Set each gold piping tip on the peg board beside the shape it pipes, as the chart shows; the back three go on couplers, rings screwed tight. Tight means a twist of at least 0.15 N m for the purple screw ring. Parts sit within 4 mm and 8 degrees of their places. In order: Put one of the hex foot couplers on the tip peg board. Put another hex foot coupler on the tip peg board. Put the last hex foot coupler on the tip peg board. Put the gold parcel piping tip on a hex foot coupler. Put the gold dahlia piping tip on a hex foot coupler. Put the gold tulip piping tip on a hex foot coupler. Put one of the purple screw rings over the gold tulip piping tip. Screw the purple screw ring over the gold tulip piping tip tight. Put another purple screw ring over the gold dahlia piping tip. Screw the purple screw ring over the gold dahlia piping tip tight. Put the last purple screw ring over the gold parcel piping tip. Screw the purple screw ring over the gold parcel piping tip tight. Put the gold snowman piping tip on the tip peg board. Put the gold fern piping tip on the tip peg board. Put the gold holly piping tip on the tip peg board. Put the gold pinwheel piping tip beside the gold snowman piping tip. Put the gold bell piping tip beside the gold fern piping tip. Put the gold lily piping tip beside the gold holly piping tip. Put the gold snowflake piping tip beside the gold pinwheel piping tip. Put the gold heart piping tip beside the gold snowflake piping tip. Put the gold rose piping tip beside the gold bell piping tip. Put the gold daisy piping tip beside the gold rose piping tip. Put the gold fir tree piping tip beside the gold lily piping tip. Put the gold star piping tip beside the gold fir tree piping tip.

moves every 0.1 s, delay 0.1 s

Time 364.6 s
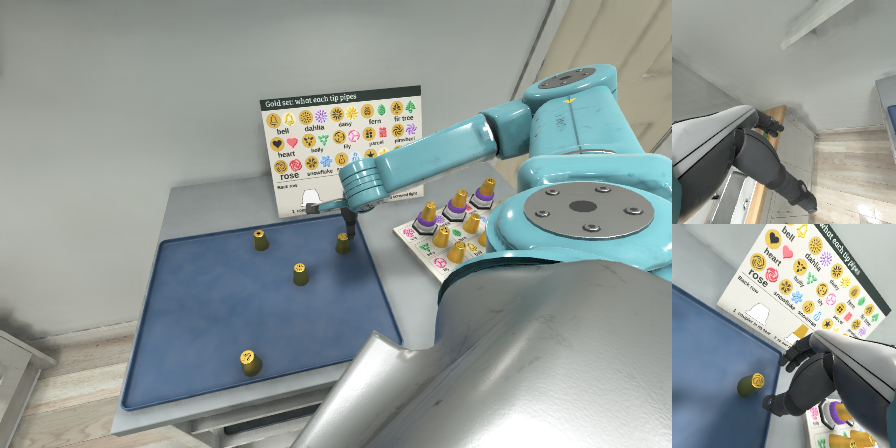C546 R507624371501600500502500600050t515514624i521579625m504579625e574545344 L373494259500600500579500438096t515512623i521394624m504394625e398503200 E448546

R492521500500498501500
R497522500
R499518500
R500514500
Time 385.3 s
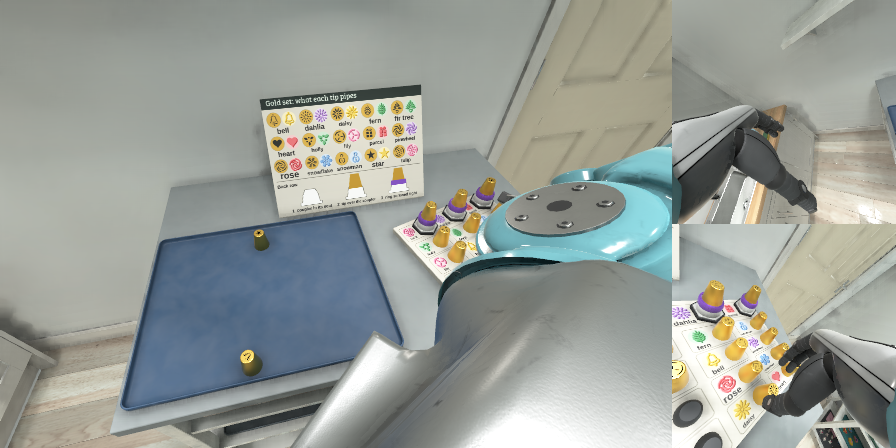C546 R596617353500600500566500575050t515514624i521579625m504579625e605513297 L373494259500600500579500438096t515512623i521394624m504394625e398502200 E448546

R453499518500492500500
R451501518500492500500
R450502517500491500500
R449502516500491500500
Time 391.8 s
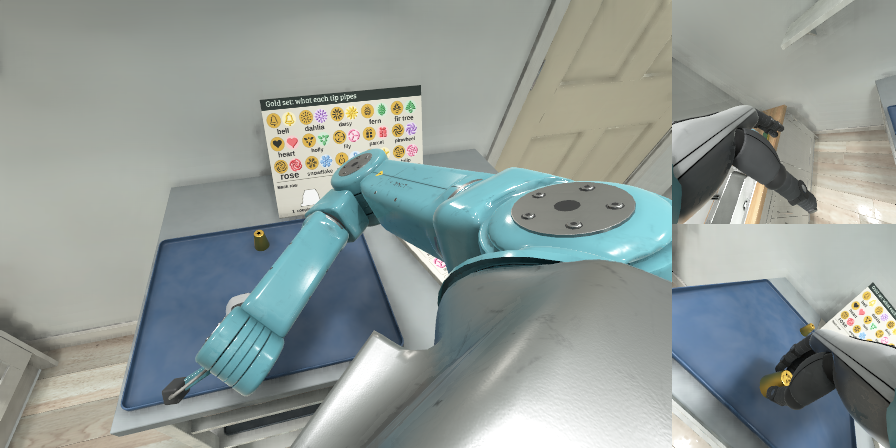C546 R464628309500600500471500596023t516527624i521565625m504565626e513573342 L373494259500600500579500438096t515512623i521394624m504394625e398503200 E448546

R523495545500511500500e541481518
R524494547500511500500
R525494547500512500500
R528495546500512500500
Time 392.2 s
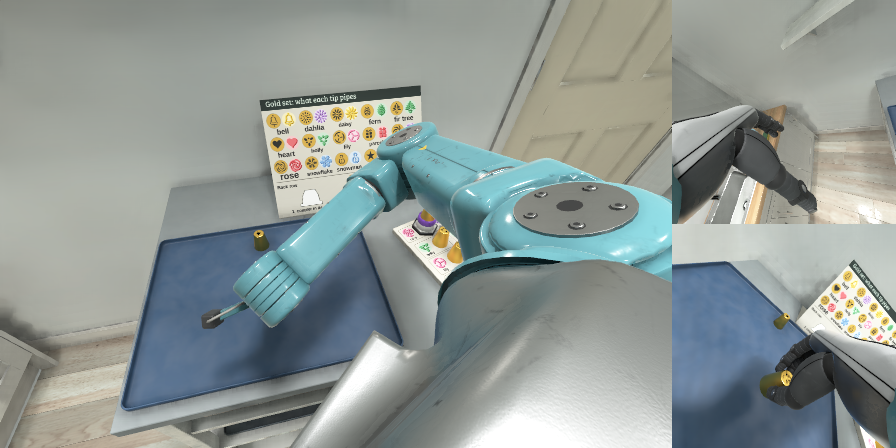C546 R476626331500600500489500599023t516527624i521564625m504565626e535565350 L373494259500600500579500438096t515512623i521394624m504394625e398503200 E448546

R530495545501512500500e541479505
R531494542501513500500
R533493538500513500500
R537493535500513500500
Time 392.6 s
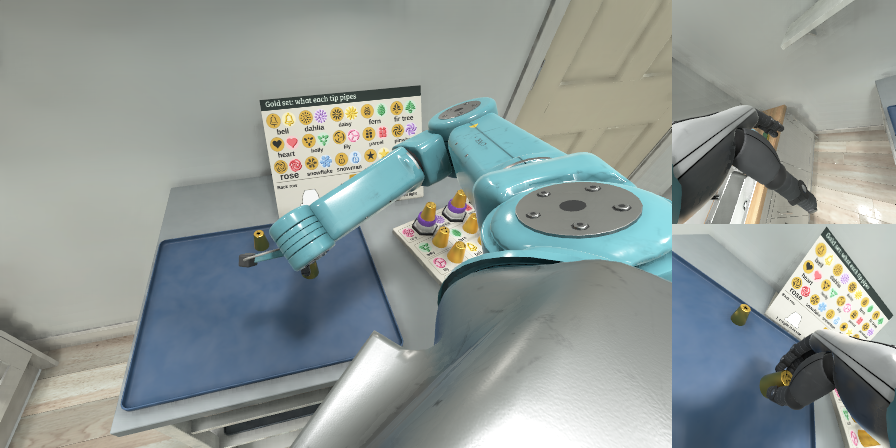C546 R489623349500600500508500600023t516527624i521564625m504565626e552556351 L373494259500600500579500438096t515512623i521394624m504394625e398503200 E448546

R540492531500514500500
R542492527500515500500
R545492522501514499500
R548493516501514499500
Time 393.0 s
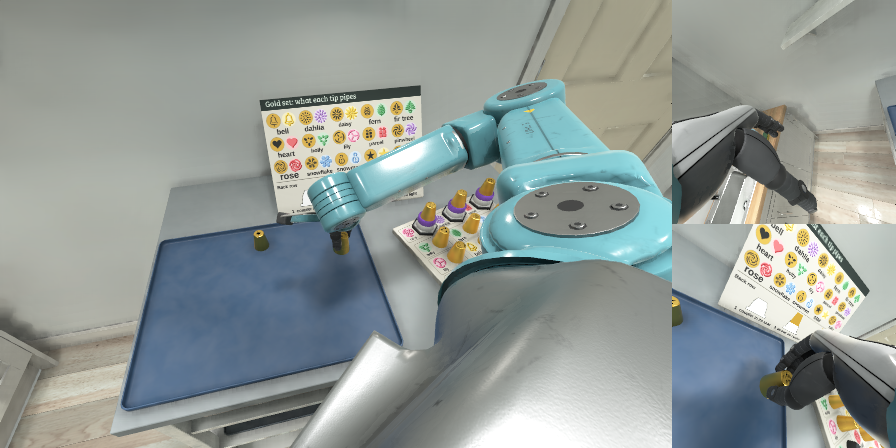C546 R505621359500600500526500597022t516527624i521564625m504565626e564551348 L373494259500600500579500438096t515512623i521394624m504394625e398503200 E448546

R551493509500514500500
R553493504500514500500
R553493500500513500500
R552494496500513499500e534480473
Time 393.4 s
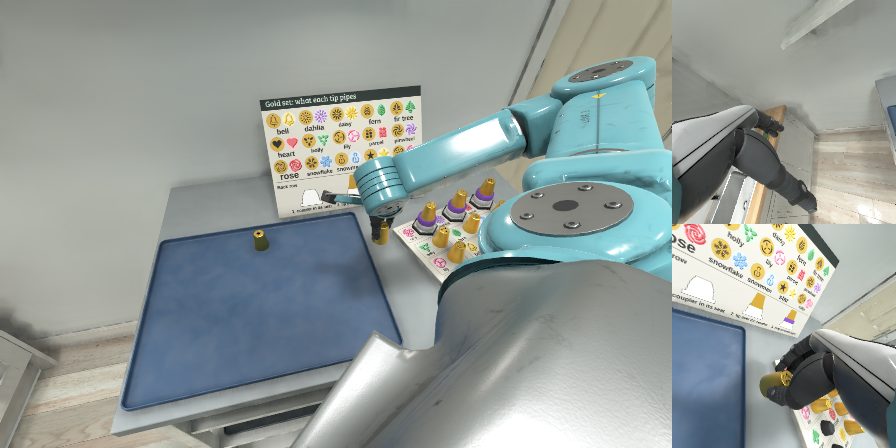C546 R527618363500600500545500589022t516527624i521564625m504565626e580542340 L373494259500600500579500438096t515512623i521394624m504394625e398503200 E448546

R551495491500513499500
R551496488500512500500
R552496487500512500500
R551497486500512500500e524478464
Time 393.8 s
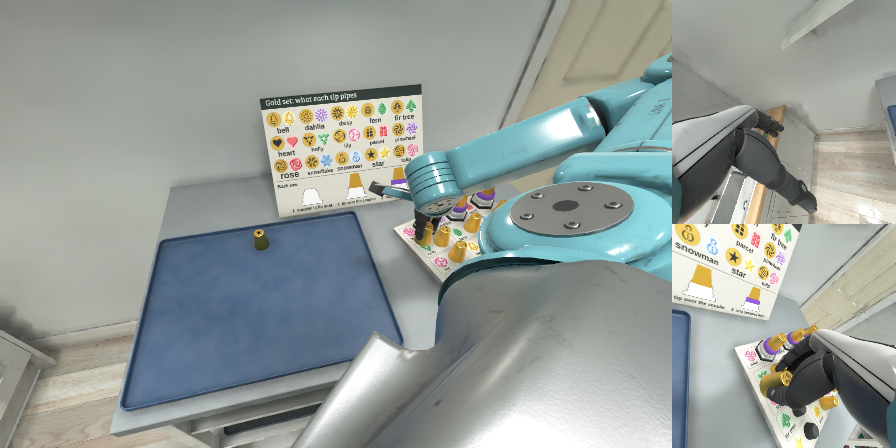C546 R549615359500600500560500580022t516527624i521564625m504565626e594531327 L373494259500600500579500438096t515512623i521394624m504394625e398502200 E448546

R547499486500511499500
R543501487499510499500
R538503489499508500500
R530505490500506500500
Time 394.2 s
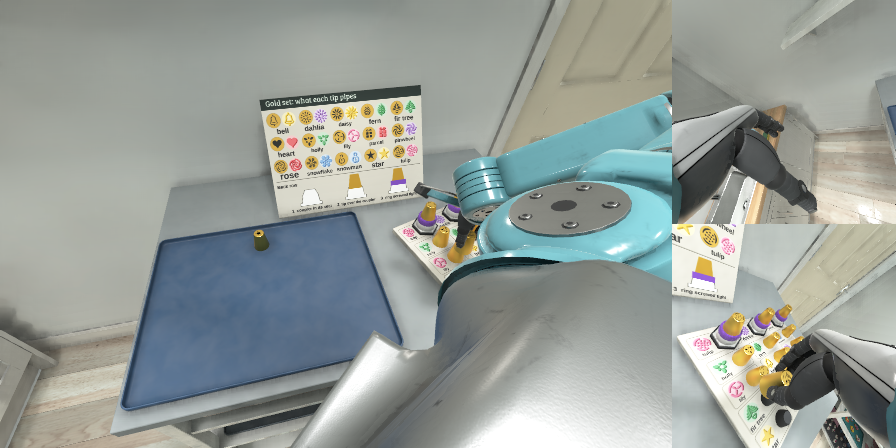C546 R570615353500600500573500568022t516527624i521564625m504565626e603522311 L373494259500600500579500438096t515512623i521394624m504394625e398503200 E448546

R521510492500505500500
R512516496
R505522499
R501524500e497516514
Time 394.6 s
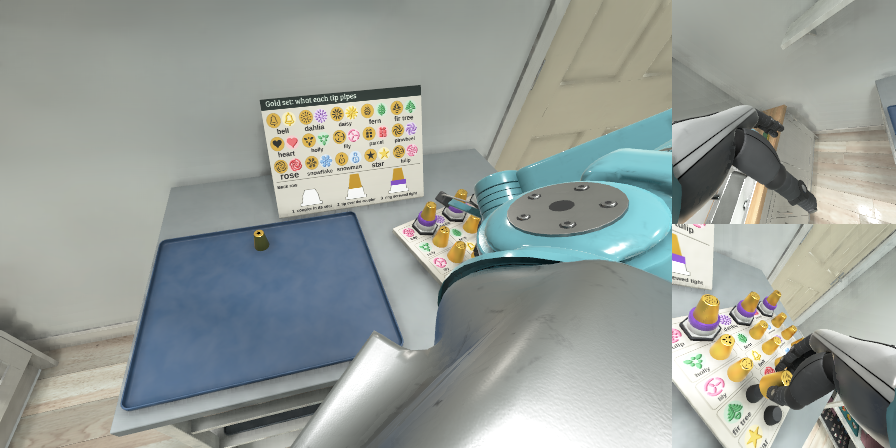C546 R576622350500600500576500565022t516527624i521564625m504565626e603522311 L373494259500600500579500438096t515512623i521394624m504394625e398503200 E448546

R499522500t499507498m501494497
R499518500
R500514500
R500511501
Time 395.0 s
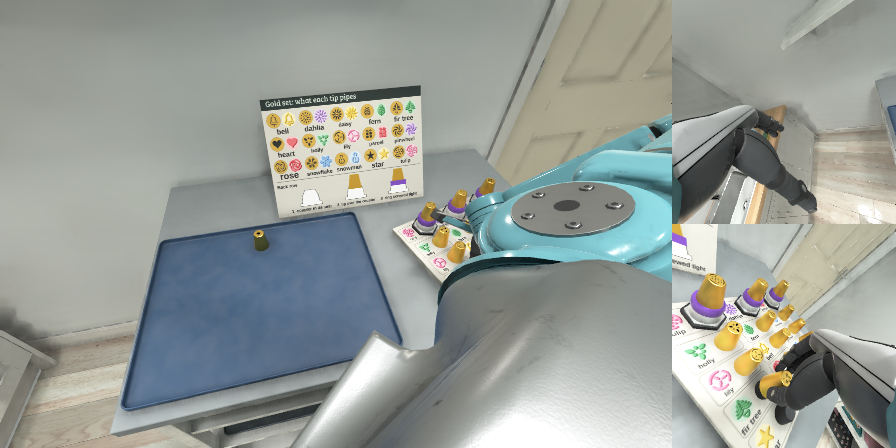C546 R576630350500600500576500565022t515526624i521564625m504564625e601528316 L373494259500600500579500438096t515512623i521394624m504394625e398503200 E448546

R500509501
R500508500
R500506499
hold
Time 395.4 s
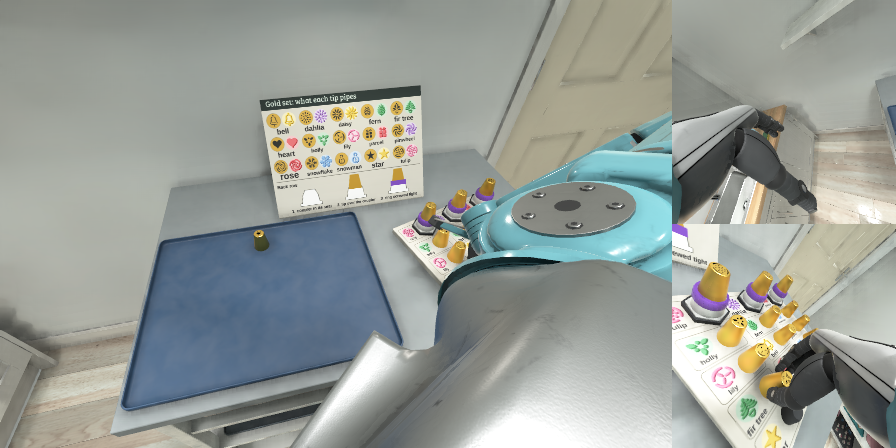C546 R576633350500600500576500565023t515526624i521563625m505564625e600529318 L373494259500600500579500438096t515512623i521394624m504394625e398503200 E448546

hold
Rt500507499i500499500m500497499
Rt500502500m500499500
Rt500499500i500501500m500501500
Rt500499500i500501500m500501500
Rt500498500i500502500m500502500
Rt500498500i500503500m500503500
R500500500t500494500i500507500m500507500
Rt500489500i500513500m500512500
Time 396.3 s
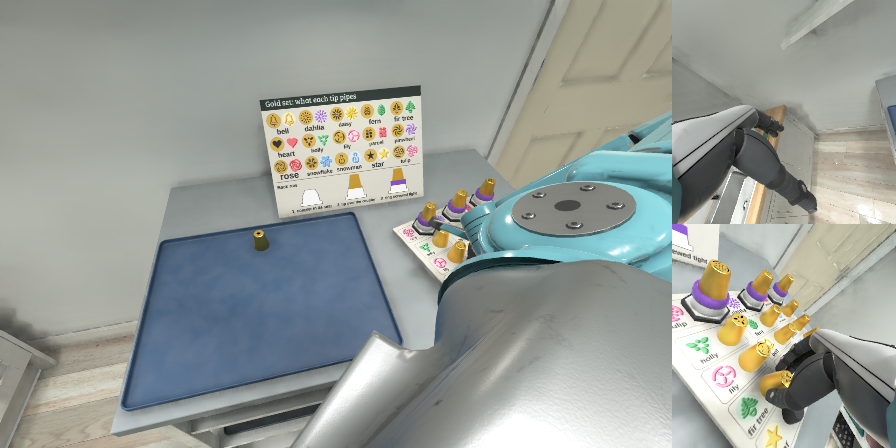C546 R576634350500600500576500565028t515523624i521566625m504566625e600530319 L373494259500600500579500438096t515512623i521394624m504394625e398503200 E448546

Rt500492500m500511500
hold
hold
hold
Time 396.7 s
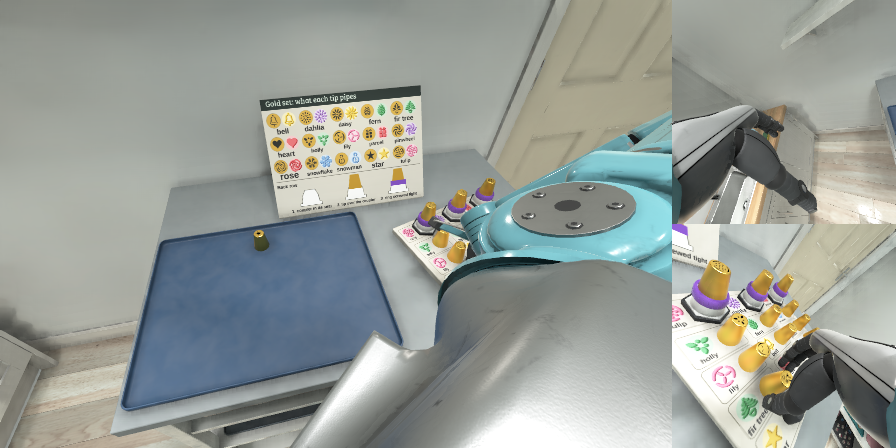C546 R576634350500600500576500565048t515515624i521578625m504578625e600530319 L373494259500600500579500438096t515512623i521394624m504394625e398503200 E448546

hold
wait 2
R500495500
R500488500
R499481500
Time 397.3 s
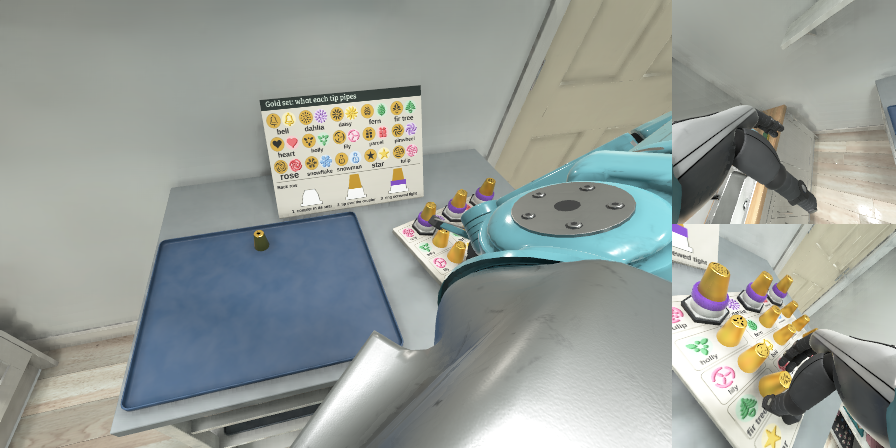C546 R576632350500600500576500565050t515514624i521579625m504579625e600529318 L373494259500600500579500438096t515512623i521394624m504394625e398503200 E448546

R498477500
R494477503500499500500
R488480507500497500500
R478486515500495500500
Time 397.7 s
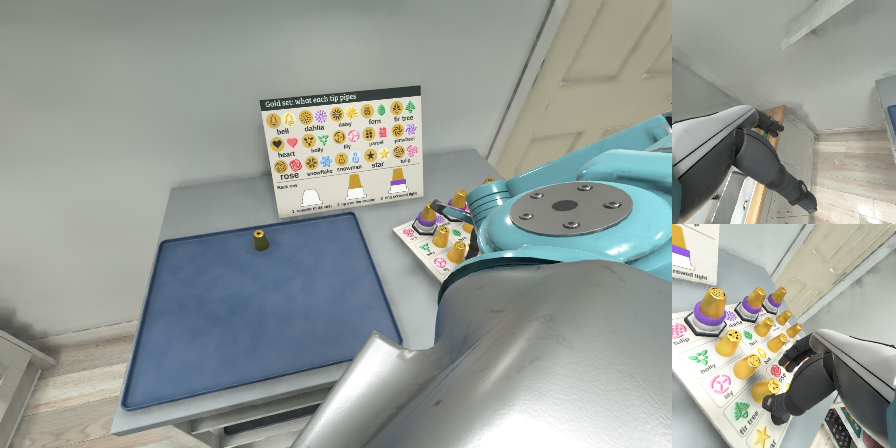C546 R573622352500600500575500567050t515514624i521579625m504579625e602524313 L373494259500600500579500438096t515512623i521394624m504394625e398503200 E448546

R470492521500493500500
R463496526500491500500
R459498527500490500500
R457499526500489500500
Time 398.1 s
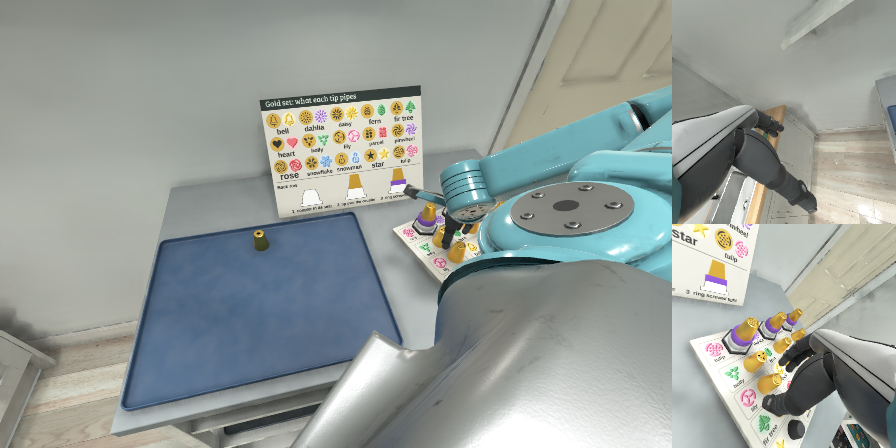C546 R561619360500600499567500574050t515514624i521579625m504579625e599527319 L373494259500600500579500438096t515512623i521394624m504394625e398503200 E448546

R456500525500489500500
R455500524501489500500
R454500523501489500500
R454500520500489500500
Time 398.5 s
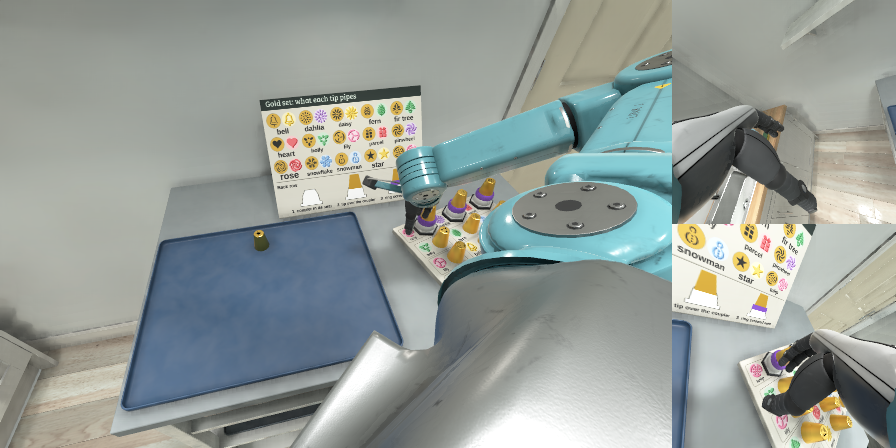C546 R539619372500600500553500585050t515514624i521579625m504579625e588537334 L373494259500600500579500438096t515512623i521394624m504394625e398503200 E448546

R453501518500489500500
R451502515500489501500
R449502511500488501500
R448502508501488500500
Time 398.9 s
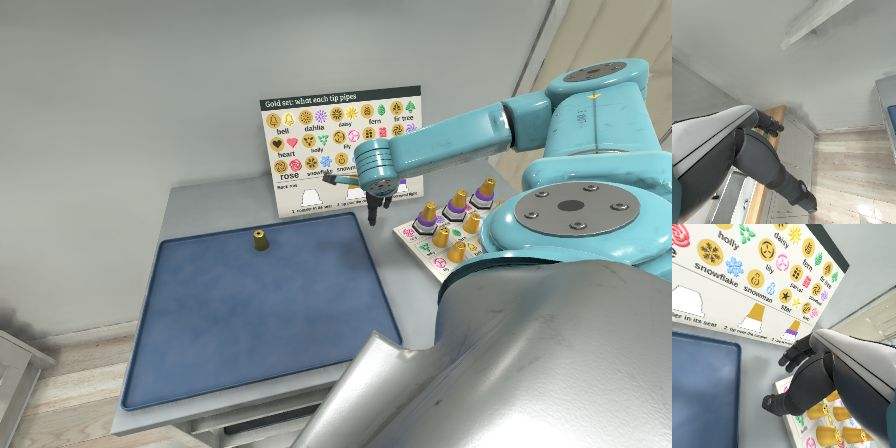C546 R521620378500600499540501592050t515514624i521579625m504579625e579542341 L373494259500600500579500438096t515512623i521394624m504394625e398503200 E448546

R448502506501489500500
R448502503500489501500e464511515
R448502499500489501500
R447500497501489500500
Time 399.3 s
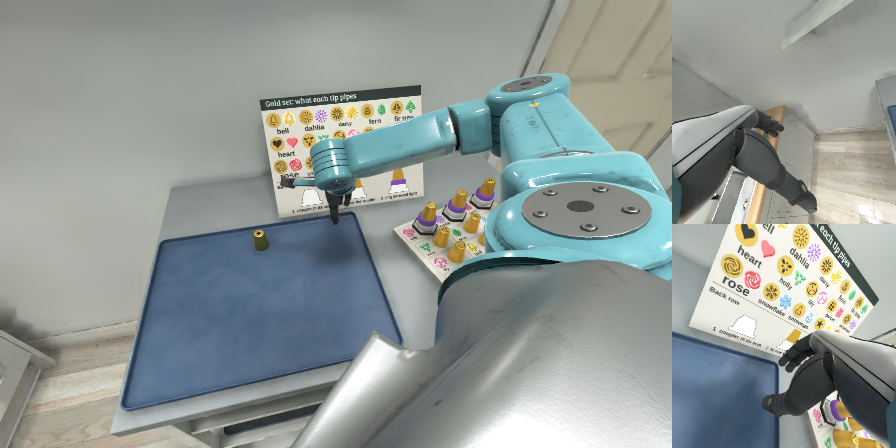C546 R499620380500600499524501597050t515514624i521579625m504579625e564548348 L373494259500600500579500438096t515512623i521394624m504394625e398502200 E448546

R448501495500489500500
R449502494500489501500
R450503494500489501500
R452503492501489500500
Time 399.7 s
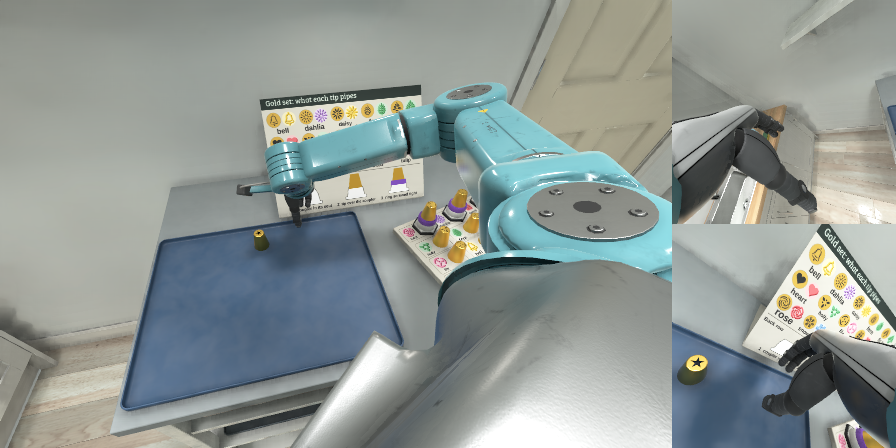C546 R477621378500600499508501600050t515514624i521579625m504579625e548553352 L373494259500600500579500438096t515512623i521394624m504394625e398502200 E448546

R454503491501490500500
R461504491500492501500e469504498
R469506492500494501500
R478510494500495500500
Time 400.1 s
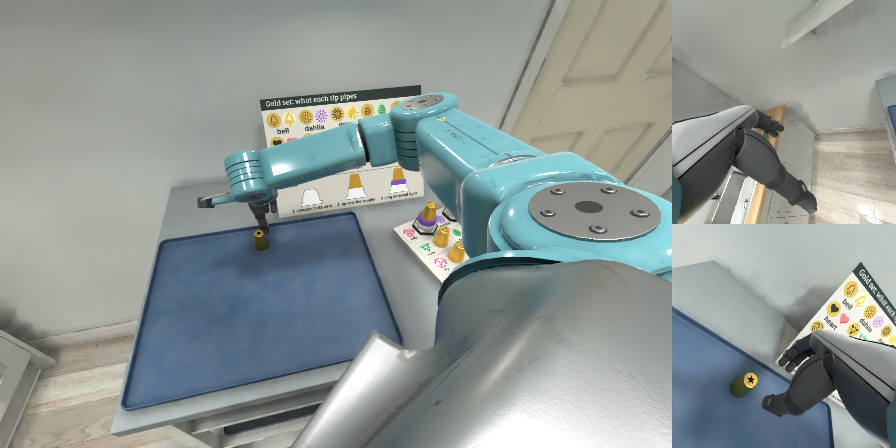C546 R459623375500600500495500600050t515514624i521579625m504579625e533556352 L373494259500600500579500438096t515512623i521394624m504394625e398503200 E448546

R485515495500496500500
R492519498
R498521500
R500519501
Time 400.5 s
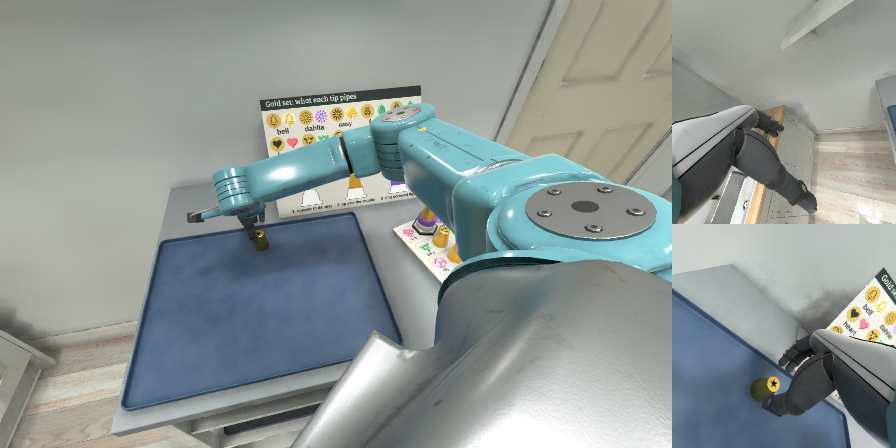C546 R453631373500600500490500600050t515514624i521579625m504579625e526561350 L373494259500600500579500438096t515512623i521394624m504394625e398503200 E448546

R500515501
R500512501
R501510500
hold
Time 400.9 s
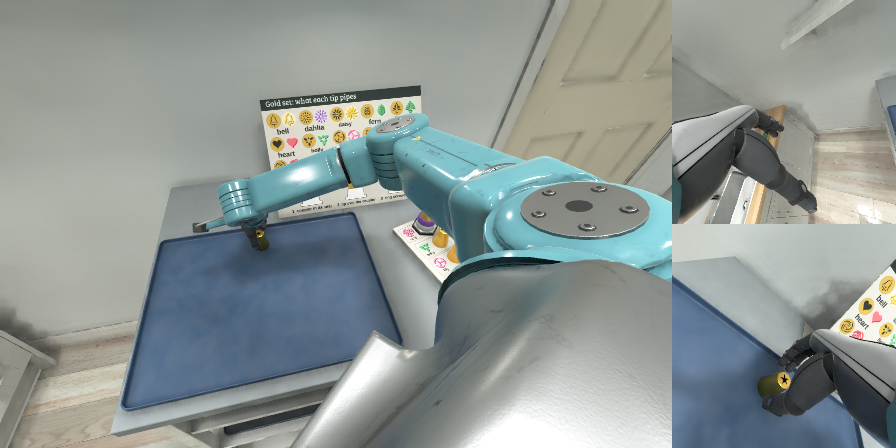C546 R453636374500600500490500600050t515514624i521579625m504579625e525563349 L373494259500600500579500438096t515512623i521394624m504394625e398503200 E448546

hold
R500500500
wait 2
Rt500506500i500496500m500496500
hold
Rt500506500i500495500m500496500
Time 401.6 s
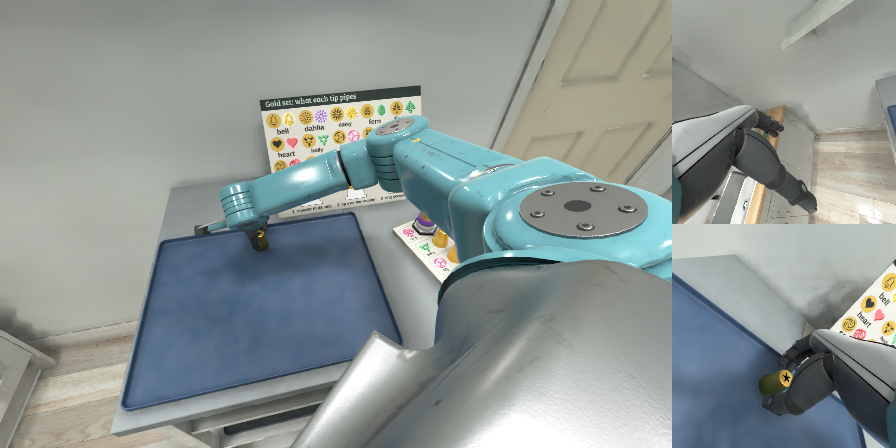C546 R453637374500600500490500600043t515518625i521576625m504576625e525564349 L373494259500600500579500438096t515512623i521394624m504394625e398503200 E448546

Rt500505500i500496501m500496501
Rt500504500i500496501m500496501
Rt500504500i500496500m500495500
Rt500504500i500494500m500494500
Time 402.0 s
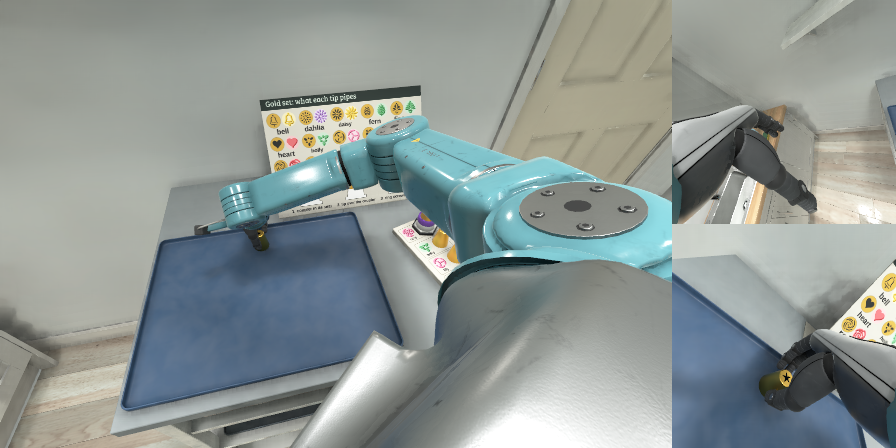C546 R453637374500600500490500600034t515523625i521571626m504572626e525563349 L373494259500600500579500438096t515512623i521394624m504394625e398503200 E448546

Rt500504500i500494500m500494500
Rt500505500i500495500m500495500
Rt500505500i500494500m500494500
Rt499500500i500498500m500497500
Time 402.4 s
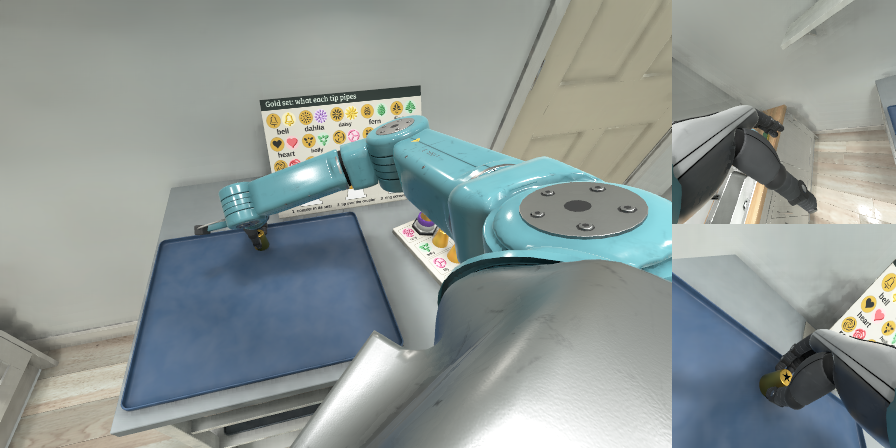C546 R453637374500600500490500600025t515526625i521566626m504566626e525563349 L373494259500600500579500438096t515512623i521394624m504394625e398503200 E448546

Rt500505499i499496499m500498499
Rt501510497i499494498m500498498
Rt501514496i499493497m500497498
hold
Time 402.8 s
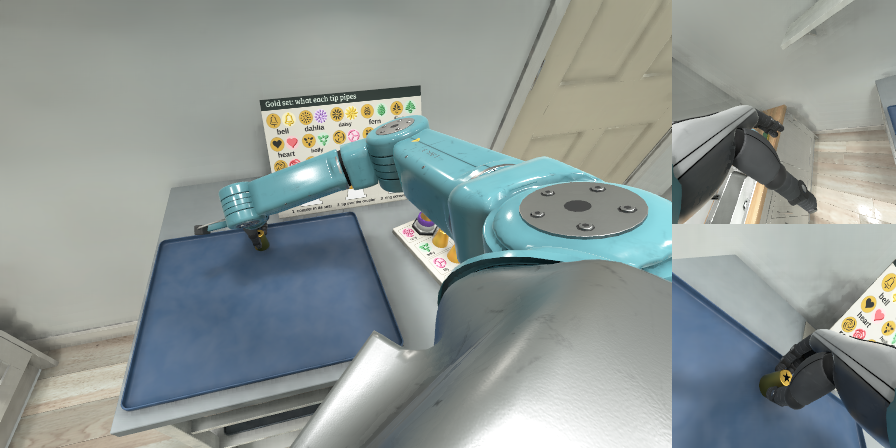C546 R453637374500600500490500600023t515527625i521565626m504565625e525563349 L373494259500600500579500438096t515512623i521394624m504394625e398503200 E448546

Rt501513497i500491498m500495499
Rt501512497
hold
hold
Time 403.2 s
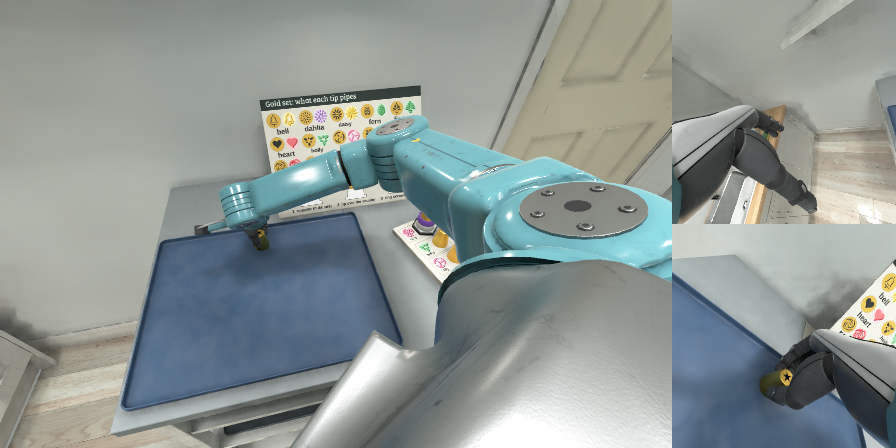C546 R453637374500600500490500600022t515527624i521565626m504565626e525563349 L373494259500600500579500438096t515512623i521394624m504394625e398503200 E448546

R500495500
R501489500
R503484501500501500500
R507483502500502500500e507489505
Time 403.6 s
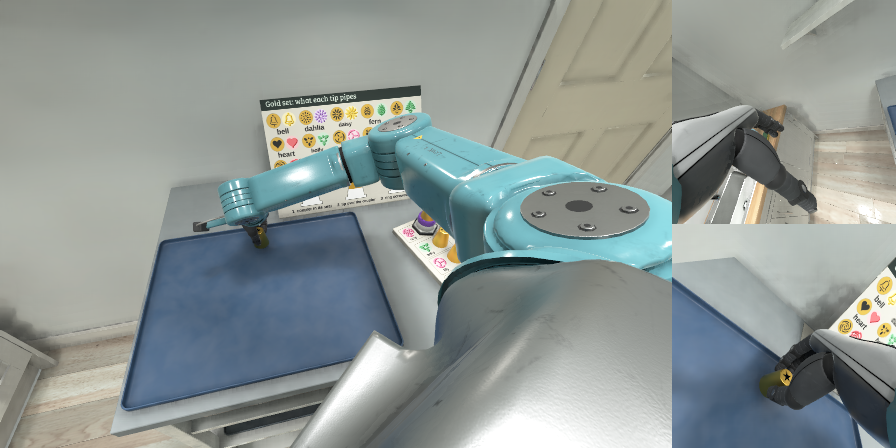C546 R453634374500600500490500600022t515527624i522564626m504565626e525563350 L373494259500600500579500438096t515512623i521394624m504394625e398503200 E448546

R517485505500505500500
R528489508500508500500
R539493509500510500500
R547495509500512500500
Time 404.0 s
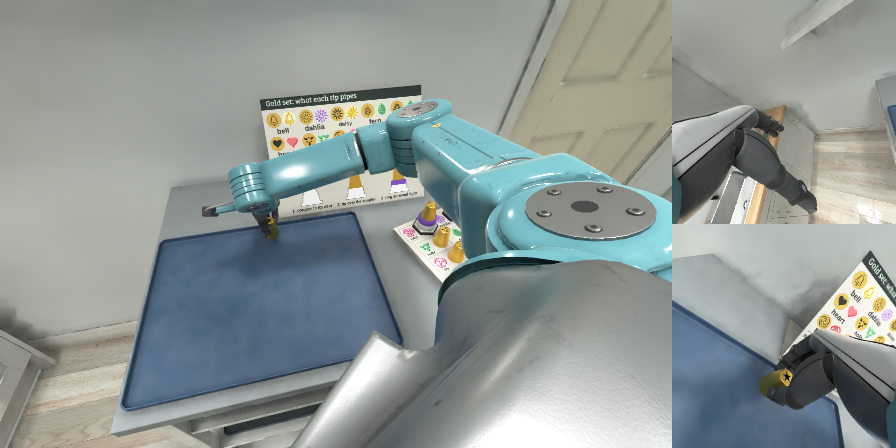C546 R462628376500600500499500600022t515527624i522564626m504565626e532558352 L373494259500600500579500438096t515512623i521394624m504394625e398502200 E448546

R549496509500513500500
R548496510499513499500
R548496509499513499500
R549496507500513500500
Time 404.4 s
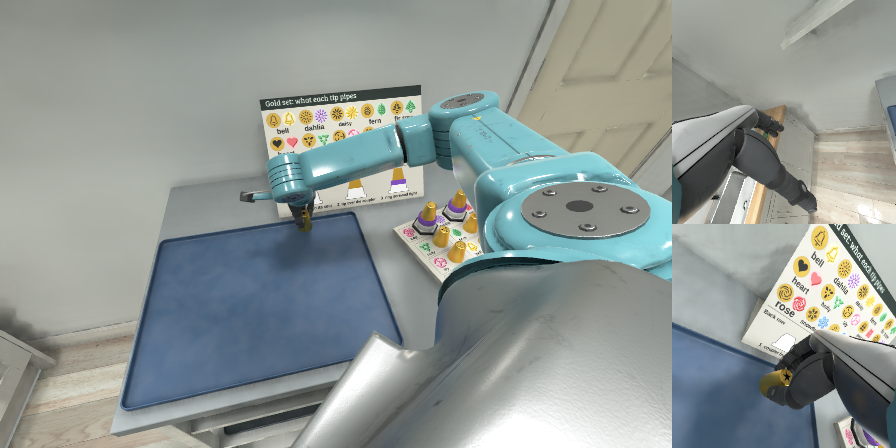C546 R483626380500600500518500598022t515527624i522564626m504565626e547556352 L373494259500600500579500438096t515512623i521394624m504394625e398502200 E448546

R549496505500514500500
R549495503500514499500
R549494501500514499500
R549494498500514500500
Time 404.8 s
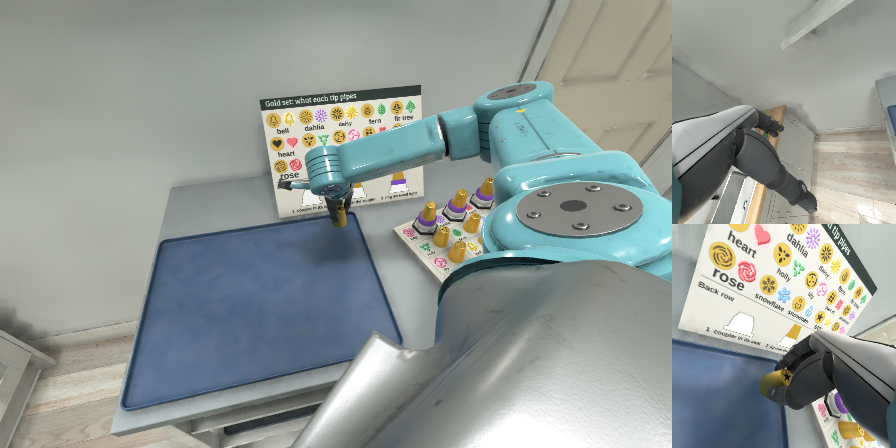C546 R504624382500600500537500593022t515527624i522564626m504565626e561551349 L373494259500600500579500438096t515512623i521394624m504394625e398502200 E448546

R549493495500514500500
R549492493499514500500
R548493488499515499500
R547494483500515499500
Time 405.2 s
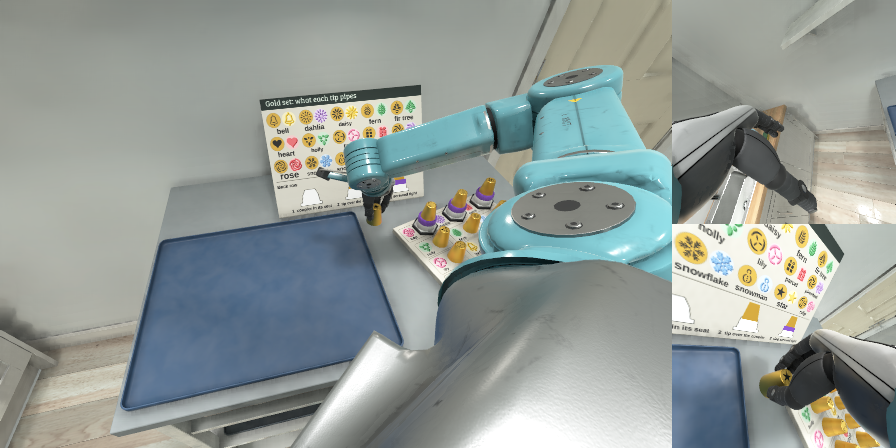C546 R528621378500600500558500581022t515527624i522564626m504565626e578543342 L373494259500600500579500438096t515512623i521394624m504394625e398502200 E448546

R546495479500514499500
R545496476500514500500e527485479
R544496474500514500500
R543496472499514500500
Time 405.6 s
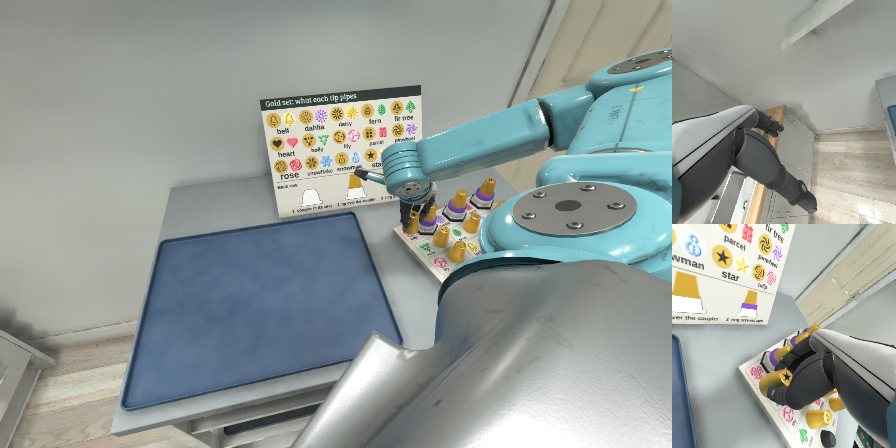C546 R547619369500600501574500567022t515527624i522564626m504565626e589536333 L373494259500600500579500438096t515512623i521394624m504394625e398503200 E448546

R542496469499514499500
R540496468500513499500
R539497467500513500500e520483470
R538497466499513500500
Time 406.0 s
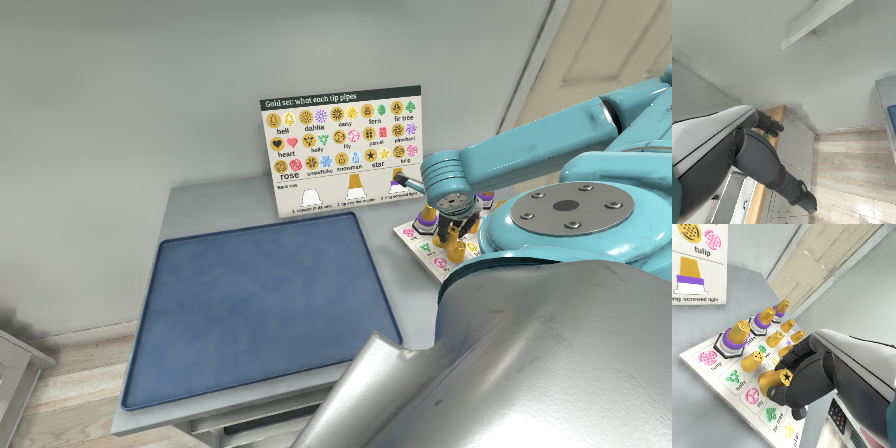C546 R563617357500600501584500554022t515527624i522564626m504565626e596530324 L373494259500600500579500438096t515512623i521394624m504394625e398503200 E448546

R535499468499512500500
R531501471499511500500
R526503476500509500500
R520506481500507499500
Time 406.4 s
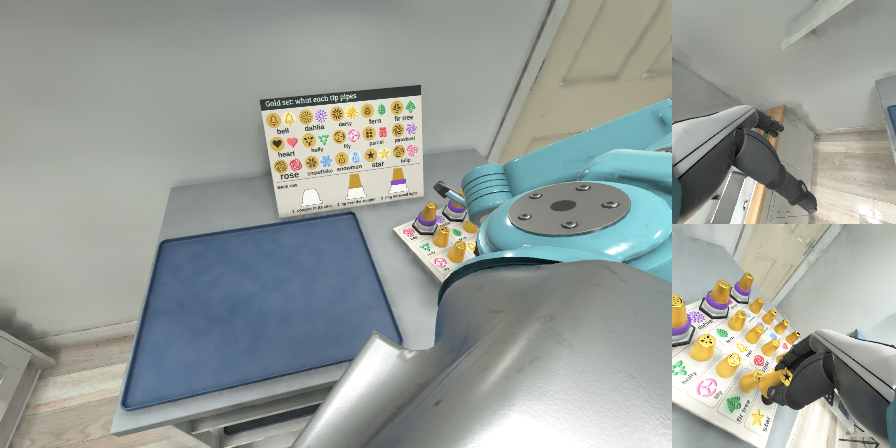C546 R577617343499600500592500538022t515527624i522564626m504565626e602523312 L373494259500600500579500438096t515512623i521394624m504394625e398502200 E448546

R514512486499505499500
R509517492499503500500
R505521496500502500500e498512510
R501522499
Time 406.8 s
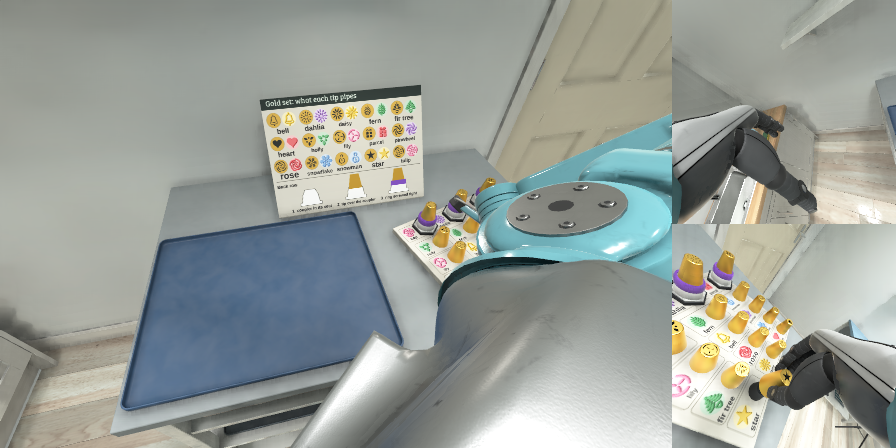C546 R582623338500600500595500532022t515527624i522564626m504565626e603522310 L373494259500600500579500438096t515512623i521394624m504394625e398502200 E448546

R500519500
R499514500
R500511501
R500509501
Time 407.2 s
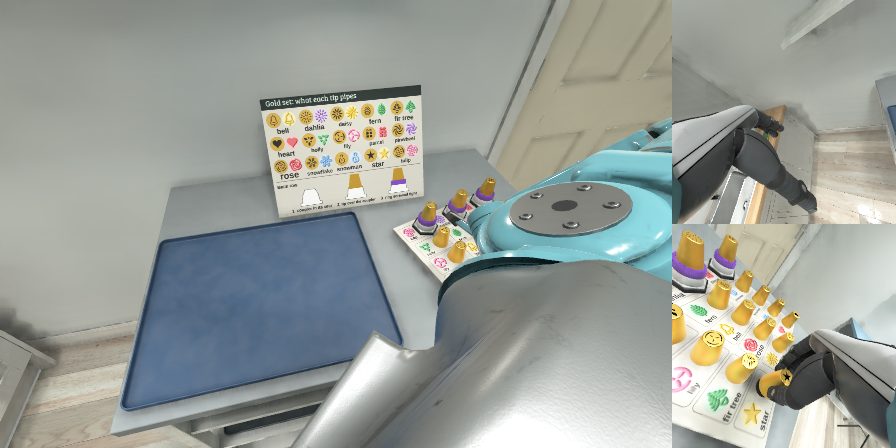C546 R582630338500600500595500532022t515527624i522564626m504565626e601527316 L373494259500600500579500438096t515512623i521394624m504394625e398503200 E448546

R500508501
R500507500
R500504500
hold
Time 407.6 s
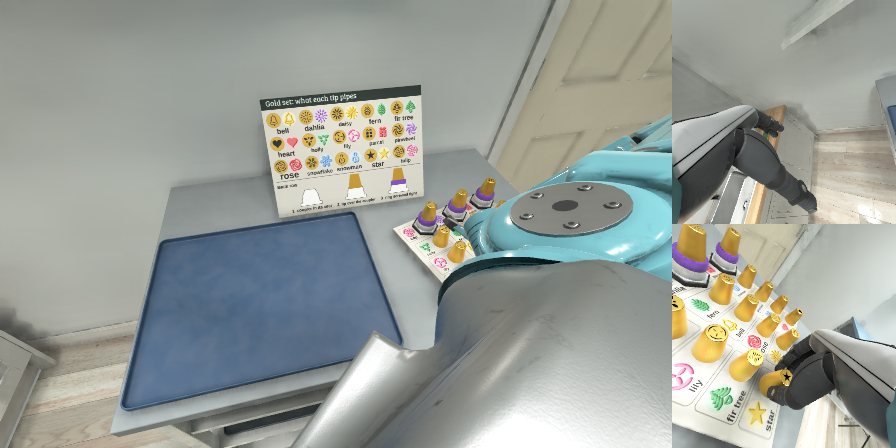C546 R583633338500600500595500532022t515527624i522564626m504564626e600529319 L373494259500600500579500438096t515512623i521394624m504394625e398503200 E448546

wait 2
Rt500506499i499496499m500498499
Rt501500500i500500501m500499500
Rt500499500i500501500m500501500
Rt500499500i500502500m500502500
Rt500498500i500502499m500503500
Rt500497500i500503500m500503500
Rt500491500i500510500m500509500
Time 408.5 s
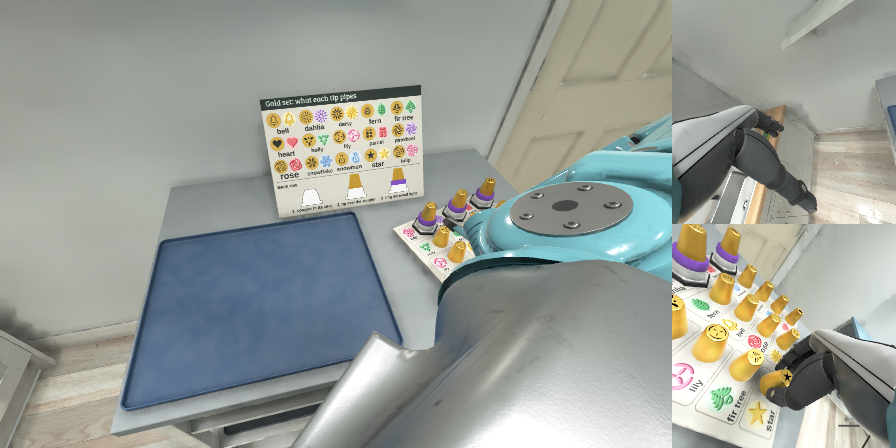C546 R582634338500600500595500532027t515525624i521567626m504567626e600529319 L373494259500600500579500438096t515512623i521394624m504394625e398503200 E448546

Rt500488500i500513500m500512500
Rt500492500i500510500
hold
hold
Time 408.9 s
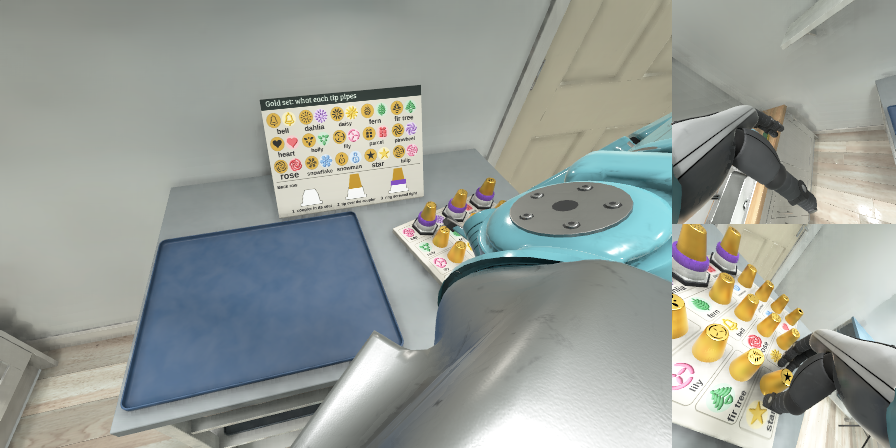C546 R582634338500600500595500532048t515515625i522578626m504578626e600529319 L373494259500600500579500438096t515512623i521394624m504394625e398503200 E448546

hold
Ri500500499
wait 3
R500495500t500498500i499503500m500502499
R500489500t500492500i499508500m500508499
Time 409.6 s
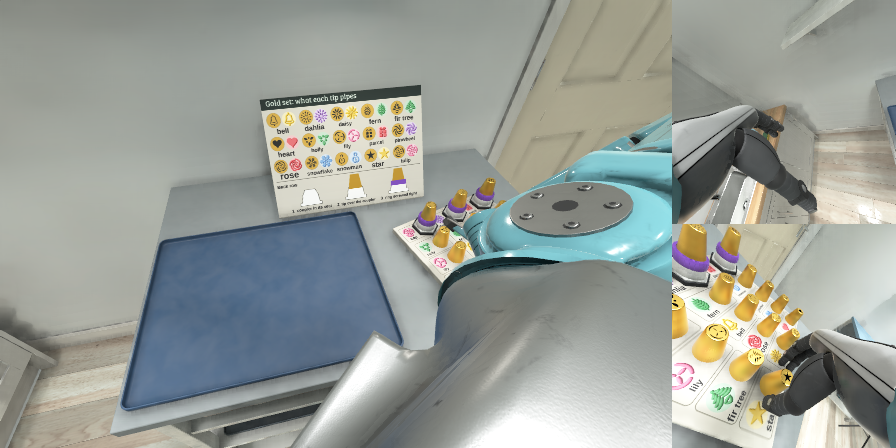C546 R582633338500600500595500532050t515514624i522579625m504579626e600529319 L373494259500600500579500438096t515512623i521394624m504394625e398503200 E448546

R500482500t500487500i500513500m500513500
R499478500t500483500i500516500m500517500
R497476502500499500500t500483499i500517499m500518500
R494477505500497500500t500485498i500514499m500515500
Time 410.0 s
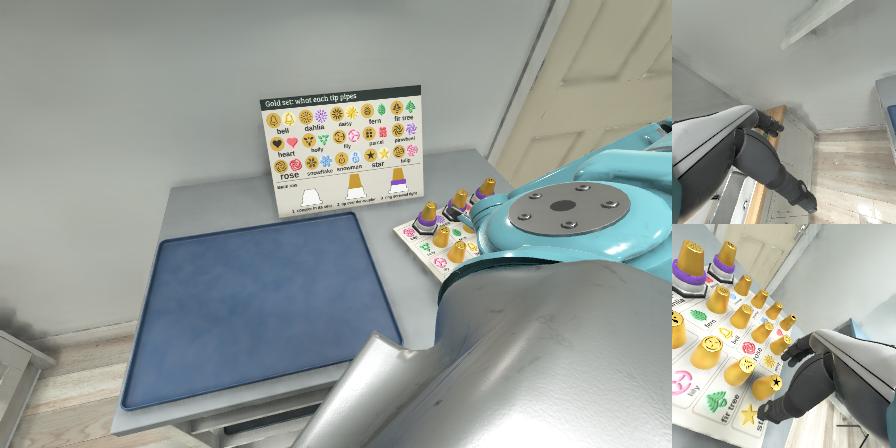C546 R582625338500600500595500532080t515499625i521595625m504595625e602525314 L373494259500600500579500438096t515512623i521394624m504394625e398503200 E448546

R485483510500493500500i500508499e502498496
R476489516500490500500
R467492521500486500500
R462493522500484500500
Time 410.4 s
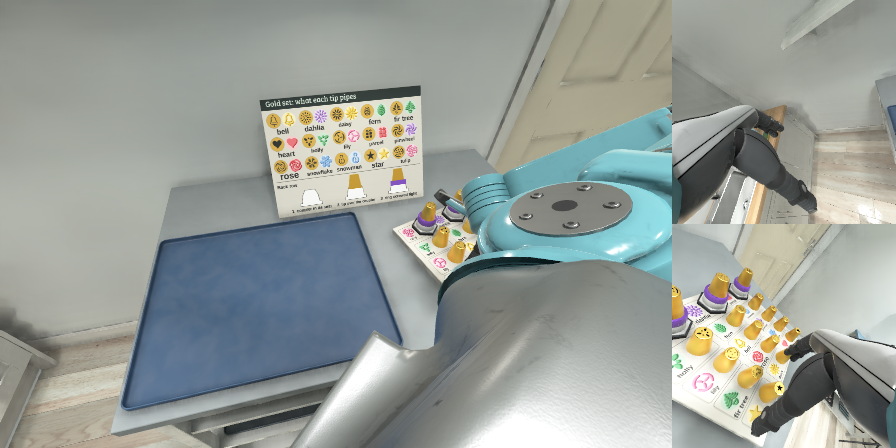C546 R572618345500600500589500545096t515488623i521606624m504607626e602525315 L373494259500600500579500438096t515512623i521394624m504394625e398503200 E448546

R461493522500483500500
R461493522500483500500
R460491520500482500500
R458489518500482501500
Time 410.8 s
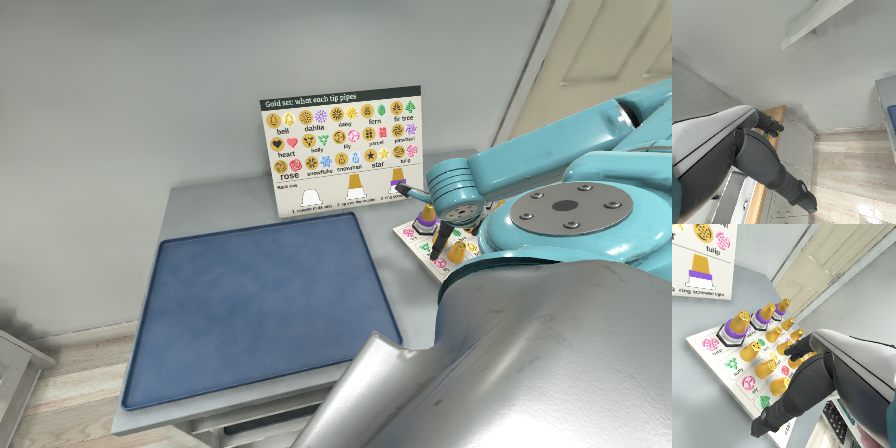C546 R558616353501600500577500564096t515488623i521606624m504607626e598528322 L373494259500600500579500438096t515512623i521394624m504394625e398503200 E448546

R457488515500483501500
R458488512500483500500
R457488508501483500500
R457489505501483501500
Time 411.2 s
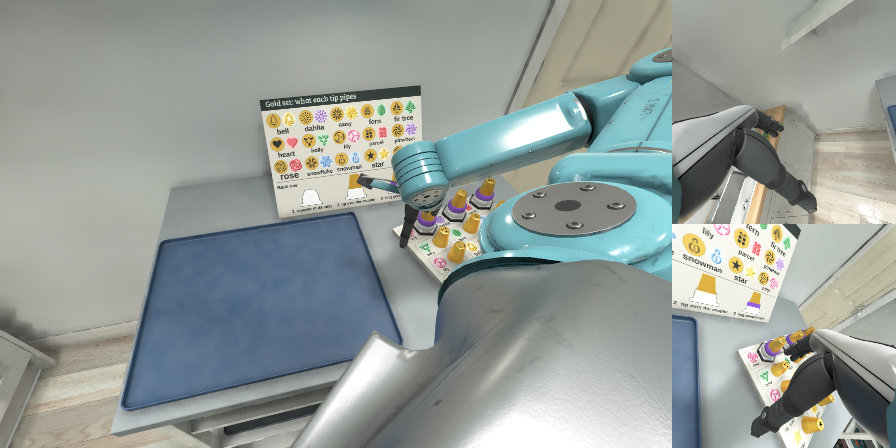C546 R540610359501600499558500581096t515488623i521606624m504607626e592533330 L373494259500600500579500438096t515512623i521394624m504394625e398503200 E448546

R457490502500482501500
R458490500500482500500
R457489497500483500500
R455490494500483500500
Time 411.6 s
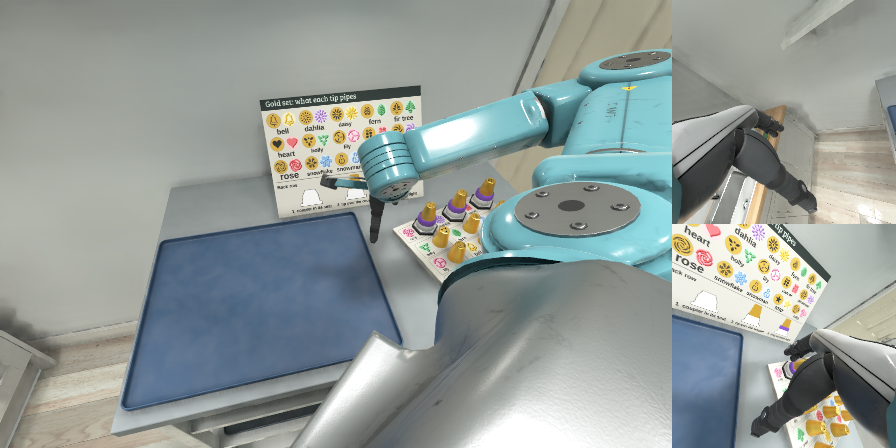C546 R521606360500600500535500594096t515488623i521606624m504607626e584538338 L373494259500600500579500438096t515512623i521394624m504394625e398503200 E448546

R454491491500483500500
R454493490500483501500
R457495489500484501500
R462497489500485500500
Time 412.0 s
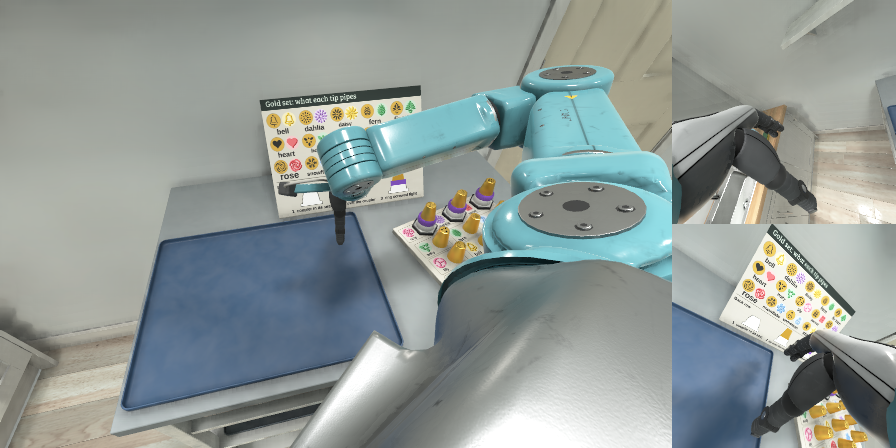C546 R501602356500600500511500599096t515488623i521606624m504607626e571544346 L373494259500600500579500438096t515512623i521394624m504394625e398503200 E448546

R468499491500487500500e475505510
R474502492500490500500
R482504494500493501500
R489504496500496501500
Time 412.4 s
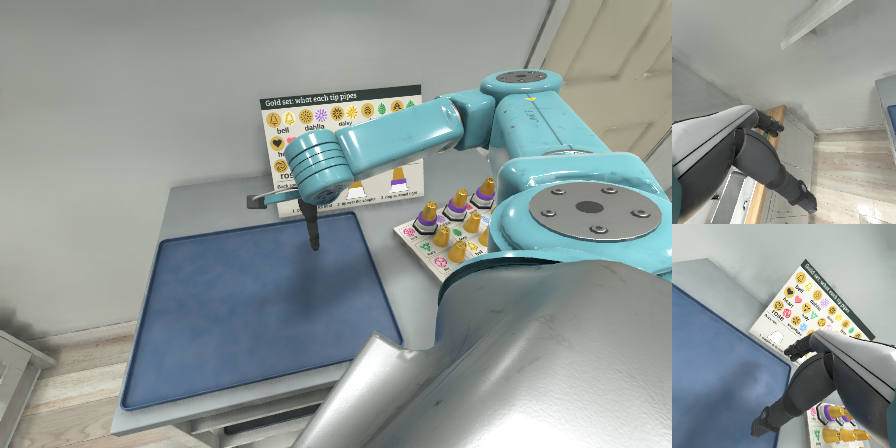C546 R489602352501600500493500600096t515488623i521606624m504607626e560547350 L373494259500600500579500438096t515512623i521394624m504394625e398502200 E448546

R495503498500498500500
R498501499
hold
hold
